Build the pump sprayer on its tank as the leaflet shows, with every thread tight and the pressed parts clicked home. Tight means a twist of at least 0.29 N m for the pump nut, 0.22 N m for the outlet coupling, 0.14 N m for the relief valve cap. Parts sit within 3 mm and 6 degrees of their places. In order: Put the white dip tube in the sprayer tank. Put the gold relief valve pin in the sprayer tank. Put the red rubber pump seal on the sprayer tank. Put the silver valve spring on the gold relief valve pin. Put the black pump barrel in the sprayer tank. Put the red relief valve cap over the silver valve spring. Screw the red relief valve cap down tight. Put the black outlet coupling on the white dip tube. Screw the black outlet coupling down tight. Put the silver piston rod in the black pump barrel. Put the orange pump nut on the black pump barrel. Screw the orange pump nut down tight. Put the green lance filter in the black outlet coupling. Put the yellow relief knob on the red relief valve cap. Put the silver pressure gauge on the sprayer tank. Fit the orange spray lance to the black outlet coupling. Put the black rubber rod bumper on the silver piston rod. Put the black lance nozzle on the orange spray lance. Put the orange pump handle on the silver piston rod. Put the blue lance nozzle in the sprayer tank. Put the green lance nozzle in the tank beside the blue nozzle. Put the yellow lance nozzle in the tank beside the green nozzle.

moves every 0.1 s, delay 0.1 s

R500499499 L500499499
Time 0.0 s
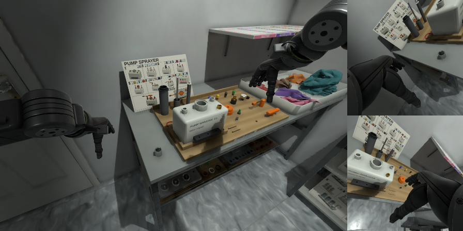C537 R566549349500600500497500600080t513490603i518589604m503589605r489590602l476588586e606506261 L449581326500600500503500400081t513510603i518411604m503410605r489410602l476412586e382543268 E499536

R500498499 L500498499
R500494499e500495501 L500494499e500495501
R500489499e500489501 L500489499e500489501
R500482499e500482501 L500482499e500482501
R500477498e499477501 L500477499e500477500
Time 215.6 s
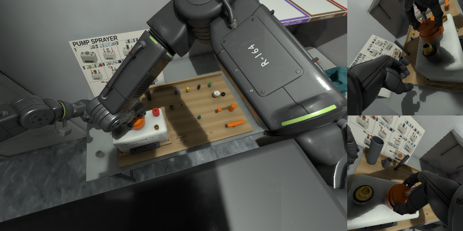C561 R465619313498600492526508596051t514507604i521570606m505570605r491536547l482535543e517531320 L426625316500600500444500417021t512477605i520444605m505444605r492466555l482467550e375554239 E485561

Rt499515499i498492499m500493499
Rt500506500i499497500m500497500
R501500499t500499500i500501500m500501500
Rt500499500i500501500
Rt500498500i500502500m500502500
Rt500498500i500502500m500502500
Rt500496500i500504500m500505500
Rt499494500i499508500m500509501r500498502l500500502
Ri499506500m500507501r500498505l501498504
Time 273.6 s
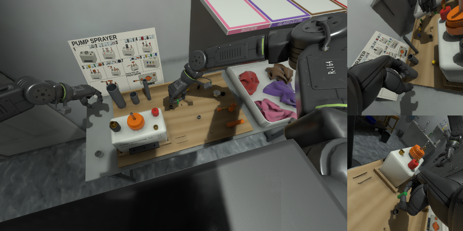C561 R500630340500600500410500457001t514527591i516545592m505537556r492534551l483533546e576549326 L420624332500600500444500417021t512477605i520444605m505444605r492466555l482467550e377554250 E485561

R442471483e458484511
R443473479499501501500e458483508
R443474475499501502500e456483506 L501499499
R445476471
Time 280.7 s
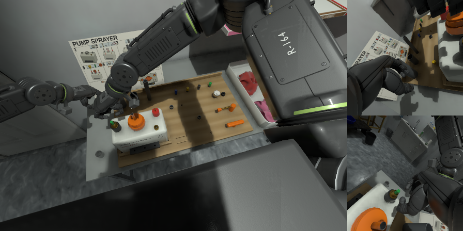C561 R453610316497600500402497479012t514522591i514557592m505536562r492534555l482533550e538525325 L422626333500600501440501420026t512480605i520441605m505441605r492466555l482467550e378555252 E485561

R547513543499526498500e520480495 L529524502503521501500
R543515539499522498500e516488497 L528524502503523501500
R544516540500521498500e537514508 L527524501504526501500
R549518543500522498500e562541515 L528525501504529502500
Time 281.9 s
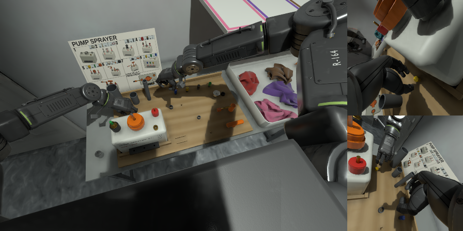C561 R494624353500600499409501541012t514522591i514557592m505536562r492534555l482533550e577544325 L449652336503599515400502508027t512480605i520441605m505441605r492466555l482467550e397578274 E485561

L507513499503514501500
L503506498501507501500
hold
hold
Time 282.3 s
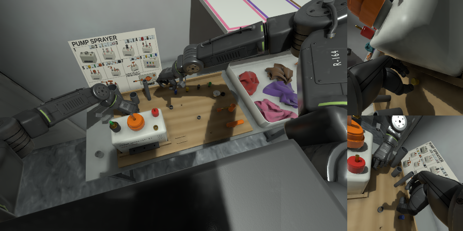C561 R494624353500600499409501541012t514522591i514557592m505536562r492534555l482533550e577544325 L452657336505598517403500524027t512480605i520441605m505441605r492466555l482467550e401581276 E485561

hold
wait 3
R499500498 L499500500
hold
hold
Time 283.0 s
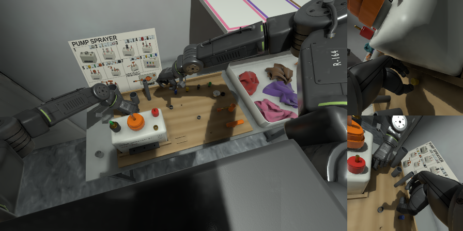C561 R493624353500600499409501541012t514522591i514557592m505536562r492534555l482533550e577544326 L451657336504599517403500525027t512480605i520441605m505441605r492466555l482467550e401581276 E485561

hold
L501505498
L501511497501500501500
L501514497
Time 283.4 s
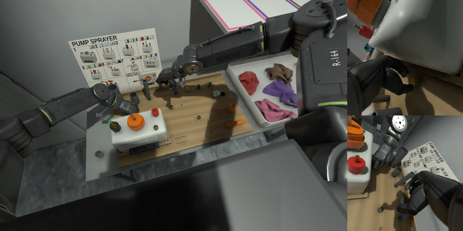C561 R493624353500600499409501541012t514522591i514557592m505536562r492534555l482533550e577544325 L451659336504598517403500525027t512480605i520441605m505441605r492466555l482467550e401582276 E485561

L500514497
L500509498
hold
hold
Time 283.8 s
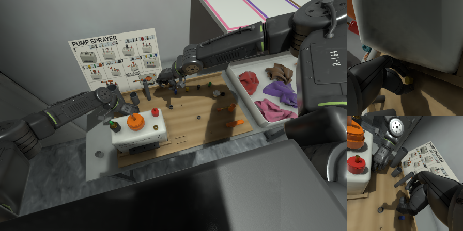C561 R493624353500600499409501541012t514522591i514557592m505536562r492534555l482533550e577544325 L451663335504598517403499525027t512480605i520441605m505441605r492466555l482467550e403584276 E485561

hold
Lt500495500i500502500m500503500
Lt500493500i500505500m500505500
Lm500505500
Lt500494500i500505500m500505500
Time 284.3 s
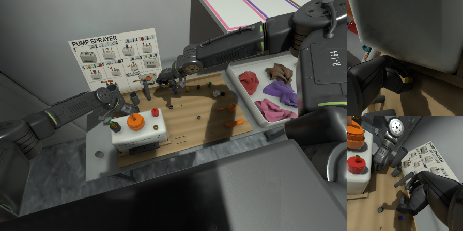C561 R493624353500600499409501541012t514522591i514557592m505536562r492534555l482533550e577544325 L451663335503598517403499525017t512475605i520445605m505445605r492466555l482467550e403584276 E485561

Lt500494500i500505500m500505500
Lt500499500i500505500m500501500
L500499499t500496499i500501500m500502499
L500495499t501489497i499503499m500505498r500500499l500500499
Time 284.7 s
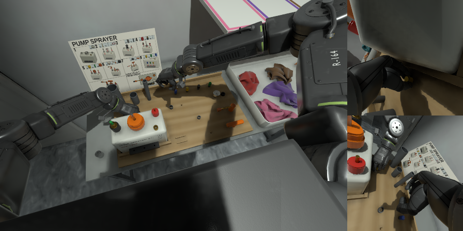C561 R493624353500600499409501541012t514522591i514557592m505536562r492534555l482533550e577544326 L451663335503598517403499525014t512474605i520448606m505447606r492466555l482467550e403584276 E485561

L500490499t502482494i499505498m500508497r500500497l500500498
L500485499t502479492i499508497m500510496l501500498
L500484499t502481493i499509497l501500498e495489502
L500488499i498510497m499511495r500500498l501499498
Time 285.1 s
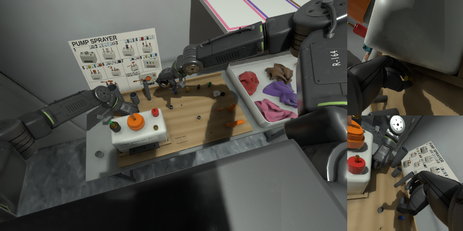C561 R493624353500600499409501541012t514522591i514557592m505536562r492534555l482533550e577544325 L451659335503598518403499525011t513471605i521448605m506447606r492466553l483467548e401581276 E485561

L500493499r500500498
Lr500500498l500500498
hold
Lt501481493r500500498l500500498
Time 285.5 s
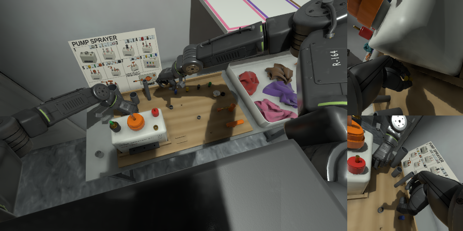C561 R493624353500600499409501541012t514522591i514557592m505536562r492534555l482533550e577544325 L451657335503598517403499525011t513471605i520448606m505447605r492466551l482467545e400580276 E485561

L500498499
L501490503500501500500
L503479509499503500500r500499498l500499499
L508465516499505499500
L515454520498506499500
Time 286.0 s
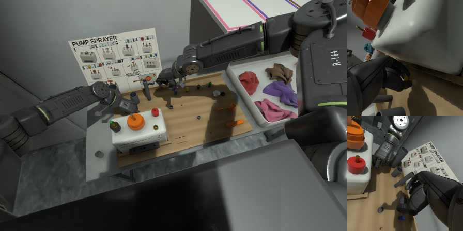C561 R493624353500600499409501541012t514522591i514557592m505536562r492534555l482533550e577544326 L452651338504599517404500527011t513471605i520448606m505447605r492466548l482466544e401578278 E485561

L522447517498507500500e513476521
L526444510498507500500e511472520
L531444499498508500500r499499499l500499499
L534447489498508499500
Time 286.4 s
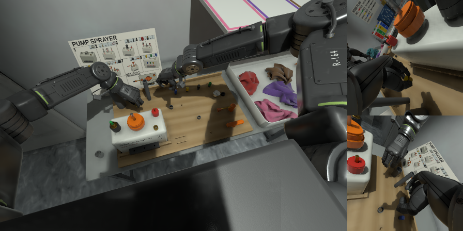C561 R493625353500600499409501541012t514522591i514557592m505536562r492534555l482533550e577544325 L459635343506599514406500534011t513471605i520448606m505447605r492465548l482465544e404568284 E485561

L536451478498508499500
L536456470498507499500
L535464463497507500500e498482502
L532474461497507500500e499485502
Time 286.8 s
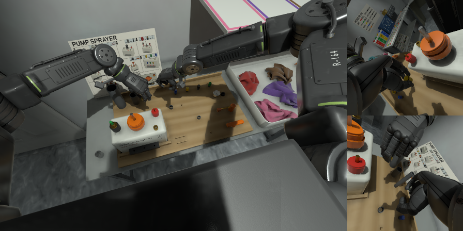C561 R493624353500600499409501541012t514522591i514557592m505536562r492534555l482533550e577544325 L472618336507599512410502543011t513471605i520448605m505447605r491465547l482465543e404561286 E485561

L525487467498506499500
L517498475498504499500t500481493r500499500
L509503485
hold
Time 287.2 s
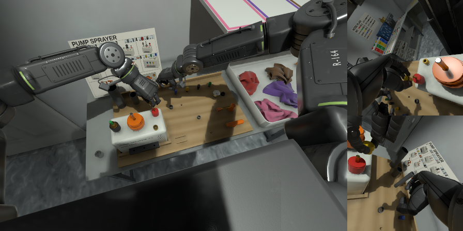C561 R493624353500600499409501541012t514522591i514557592m505536562r492534555l482533550e577543326 L480613325508599509413503549011t513471605i520448605m505447605r491464547l482465543e403559286 E485561

hold
hold
hold
L501501498
L502502498
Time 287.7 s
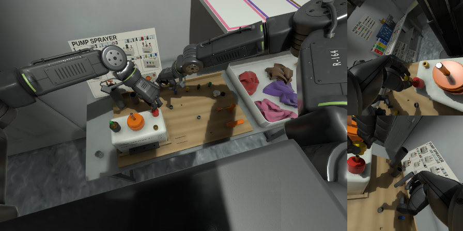C561 R493624353500600499409501541012t514522591i514557592m505536562r492534555l482533550e577543325 L481614324508599508413503549011t512471605i520449605m505447605r491464547l482465543e403560286 E485561

L502503498501500501500
L502503498
L501502498
hold
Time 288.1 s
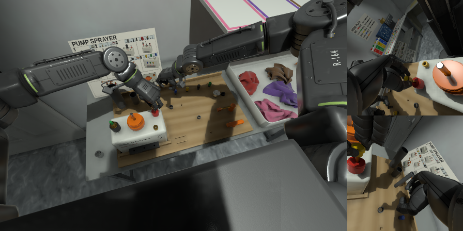C561 R493624353500600499409501541012t514522591i514557592m505536562r492534555l482533550e577543325 L482615324508599509413502549011t512471605i520449605m505447605r491464547l482465543e404560286 E485561

hold
hold
L499500499500500501500
L499501499
L499503499
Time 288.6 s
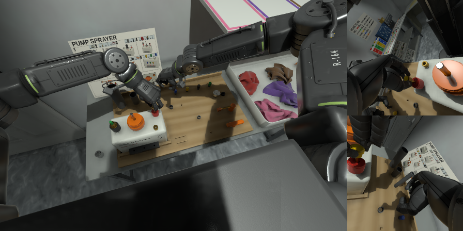C561 R493624353500600499409501541012t514522591i514557592m505536562r492534555l482533550e577543325 L481616324507599509413502549011t512471605i520449605m505447605r491464547l482465543e404560287 E485561

L499505499
L499507499
L500508499
L500508499
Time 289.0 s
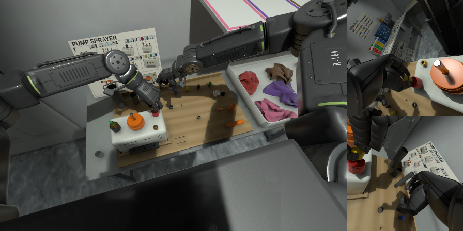C561 R493624353500600499409501541012t514522591i514557592m505536562r492534555l482533550e577543325 L481618324507599509413501549011t512471605i520449605m505447605r491464547l482465543e404561286 E485561

L500508499
L499506499
hold
hold
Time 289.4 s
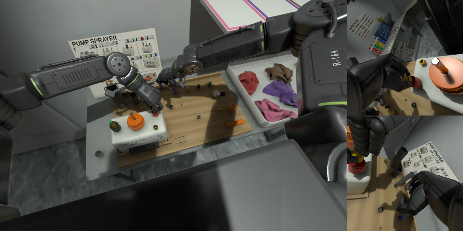C561 R493624353500600499409501541012t514522591i514557592m505536562r492534555l482533550e577544326 L481619325507599509413502549011t512471605i520449605m505447605r491464547l482465543e404562287 E485561

hold
L500503499t500486495i499507497m500507498
L500502499t500490497i499505498m501506499
Lt500492497i499504498m501504499
L499501499t500493498i499503499r500500501l500501501
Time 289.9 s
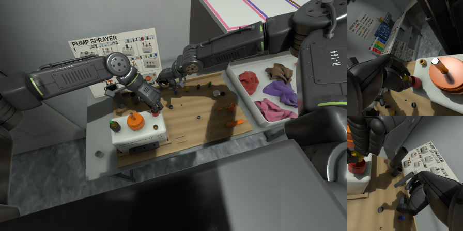C561 R493624353500600499409501541012t514522591i514557592m505536562r492534555l482533550e577544326 L481619324507599509413502549011t512472605i520449605m505447606r491464547l482465543e404562287 E485561

L499500499t500494498i500502499m500503499r500501502
L499498499t500494499i500501500l501501502
L500497499t500495499r500501503l501501502
L499496499t501495499l501501503
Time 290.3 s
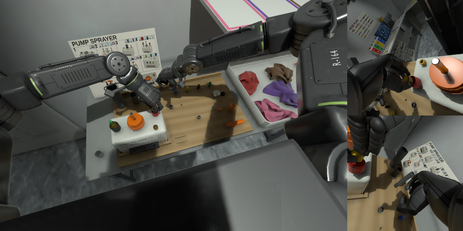C561 R493624353500600499409501541012t514522591i514557592m505536562r492534555l482533550e577544326 L481619324507599509413502549013t512473605i520448605m505446606r491465549l482466544e404562286 E485561

Lt501496499r500501503
Lm500503499
Ll500500501
Lr500500501l500500501
